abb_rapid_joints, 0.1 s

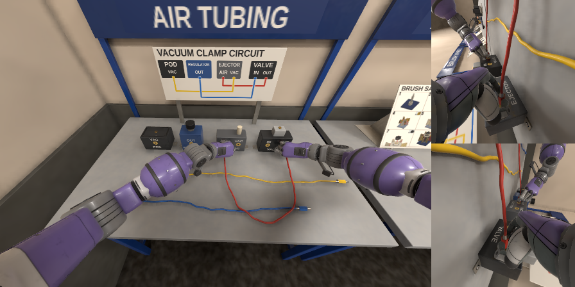R joints 75 55 -89 64 -4 30 1, 609 -298 45, 85 5 -52, -8 100 -3, 1, tips 22 35 106, 19 58 107, 6 45 62, -11 43 56. L joints 54 20 -57 81 32 -24 -60, 601 -24 46, 85 -1 -52, 2 100 1, 2, tips 21 -34 107, 19 -58 108, 7 -45 63, -11 -43 56. Torso joints 496. Base. Head 2 45. Camera 129 2 542, 70 2 -71, 3 -100 0
T_ROB_R: MoveAbsJ [75.2,54.6,-89.4,64.1,-4.5,30.4,0.7], vmax, fine, tool0;
T_ROB_R: g_MoveTo 1.4;
T_ROB_R: Set_thumb [22.1,34.8,105.7];
T_ROB_R: Set_index [18.6,57.6,106.7];
T_ROB_R: Set_middle [6.4,44.8,62.4];
T_ROB_R: Set_ring [-10.7,42.8,55.9];
T_ROB_L: MoveAbsJ [54.3,20.3,-57.3,81.1,31.6,-24.4,-59.7], vmax, fine, tool0;
T_ROB_L: g_MoveTo 2.1;
T_ROB_L: Set_thumb [20.9,-34.1,106.8];
T_ROB_L: Set_index [18.5,-57.7,107.7];
T_ROB_L: Set_middle [6.6,-44.8,62.6];
T_ROB_L: Set_ring [-10.6,-43.5,55.8];
Set_torso [496.4];
Set_base [0.0,0.0,0.0];
Set_head [1.8,45.2];

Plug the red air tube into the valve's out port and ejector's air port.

T_ROB_R: MoveAbsJ [75.8,53.5,-89.6,62.1,-4.6,30.9,1.3], vmax, fine, tool0;
T_ROB_R: g_MoveTo 0.0;
T_ROB_R: Set_thumb [19.1,55.7,91.8];
T_ROB_R: Set_index [23.4,36.0,91.0];
T_ROB_R: Set_middle [6.4,44.8,62.5];
T_ROB_R: Set_ring [-10.7,42.8,56.0];
T_ROB_L: MoveAbsJ [54.0,20.4,-56.9,81.4,31.2,-24.4,-59.5], vmax, fine, tool0;
T_ROB_L: g_MoveTo 0.0;
T_ROB_L: Set_thumb [20.3,-55.9,92.2];
T_ROB_L: Set_index [23.7,-36.1,91.1];
T_ROB_L: Set_middle [6.6,-44.7,62.6];
T_ROB_L: Set_ring [-10.5,-43.5,55.8];
Set_base [0.1,0.0,0.0];
